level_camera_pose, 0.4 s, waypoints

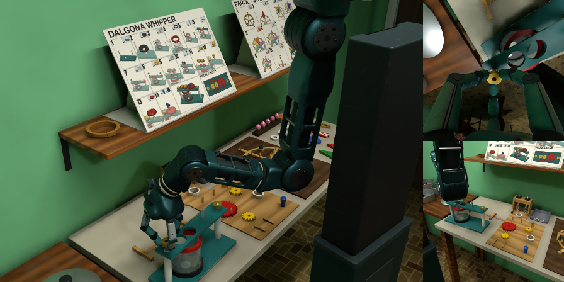R -115 743 897, 0 100 0, 100 0 -8, 21, tips 0 -18 151, 18 10 151, -16 9 152. Base. Camera 1698, 0 45 89, 100 0 0
R471686474500600500600500492021t500500500i500500500m500500500 B500500500

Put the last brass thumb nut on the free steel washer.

R471687474500600500600500490007t500511495i486489492m513492493
